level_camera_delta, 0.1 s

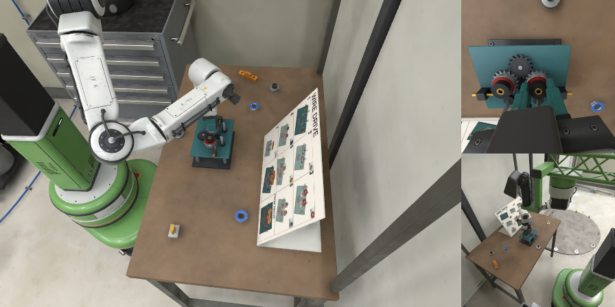R -112 821 682, -1 100 0, -6 0 100, 28. Base. Camera 935, -5 83 56, 100 6 0

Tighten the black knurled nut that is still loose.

R502500500499561499491 B500500500
